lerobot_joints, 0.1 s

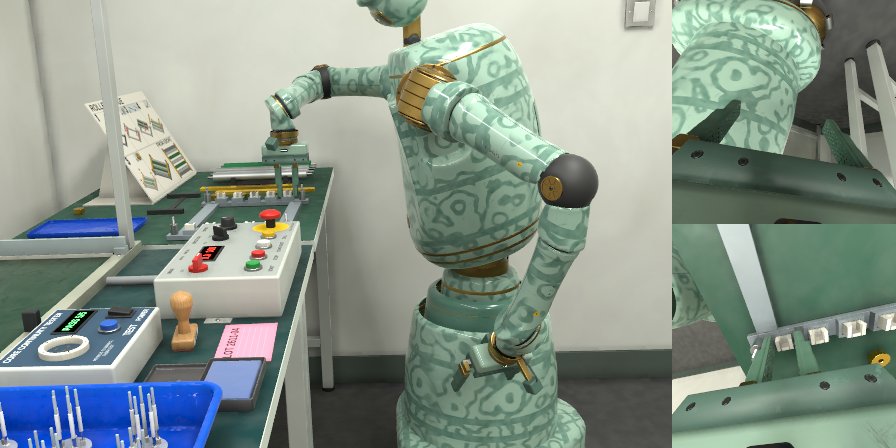R joints 108 42 -99 122 116 -99 20, 456 -155 794, 0 0 -100, 100 0 0, 27. L joints -49 43 -19 96 141 -21 30, 28 258 485, 23 -59 -77, 93 37 -1, 110. Torso joints 167. Base. Camera 216 1593 1165, 7 -97 -25, -100 -6 -4
{"right_j1.pos": 108.2, "right_j2.pos": 42.4, "right_j3.pos": -99.0, "right_j4.pos": 121.9, "right_j5.pos": 116.5, "right_j6.pos": -99.2, "right_j7.pos": 20.3, "right_grip.pos": 24, "left_j1.pos": -48.5, "left_j2.pos": 43.4, "left_j3.pos": -18.7, "left_j4.pos": 96.1, "left_j5.pos": 141.1, "left_j6.pos": -21.3, "left_j7.pos": 30.3, "left_grip.pos": 100, "t1.pos": 166.8, "forward.pos": 0.0, "left.pos": 0.0, "turn_left.pos": 0.0}

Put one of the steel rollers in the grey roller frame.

{"right_j1.pos": 109.8, "right_j2.pos": 42.4, "right_j3.pos": -98.8, "right_j4.pos": 122.1, "right_j5.pos": 118.5, "right_j6.pos": -99.9, "right_j7.pos": 20.6, "right_grip.pos": 24, "left_j1.pos": -48.5, "left_j2.pos": 43.4, "left_j3.pos": -18.7, "left_j4.pos": 96.1, "left_j5.pos": 141.1, "left_j6.pos": -21.3, "left_j7.pos": 30.3, "left_grip.pos": 100, "t1.pos": 166.9, "forward.pos": 0.0, "left.pos": -0.1, "turn_left.pos": 0.0}
